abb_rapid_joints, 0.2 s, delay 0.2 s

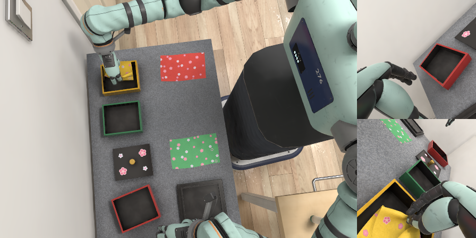R joints 49 27 -7 64 101 -110 -36, 575 -205 52, 0 0 -100, 10 100 0, 0, tips 13 38 103, 18 47 105, 3 46 104. L joints 24 47 -7 123 69 -108 69, 483 289 134, -1 0 -100, -100 0 1, 81, tips 13 10 103, 18 -89 104, 3 -90 105. Torso joints 212. Base. Camera 440 169 918, -3 -21 -98, -97 23 -2
T_ROB_R: MoveAbsJ [49.1,26.7,-7.4,64.4,100.6,-109.9,-36.0], vmax, fine, tool0;
T_ROB_R: g_MoveTo 0.0;
T_ROB_R: Set_thumb [12.8,38.1,102.8];
T_ROB_R: Set_index [18.4,46.8,105.0];
T_ROB_R: Set_middle [3.2,45.6,103.9];
T_ROB_L: MoveAbsJ [24.0,47.1,-7.3,123.0,69.0,-107.6,68.5], vmax, fine, tool0;
T_ROB_L: g_MoveTo 80.6;
T_ROB_L: Set_thumb [12.7,10.3,103.3];
T_ROB_L: Set_index [17.8,-89.0,104.3];
T_ROB_L: Set_middle [3.4,-89.5,105.2];
Set_torso [211.8];
Set_base [0.0,0.0,0.0];

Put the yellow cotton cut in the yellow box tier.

T_ROB_R: MoveAbsJ [49.2,25.5,-8.0,64.3,99.1,-108.6,-36.1], vmax, fine, tool0;
T_ROB_R: Set_thumb [14.8,48.5,98.5];
T_ROB_R: Set_index [17.1,36.6,100.8];
T_ROB_R: Set_middle [3.5,43.8,103.1];
Set_base [0.1,0.1,0.0];
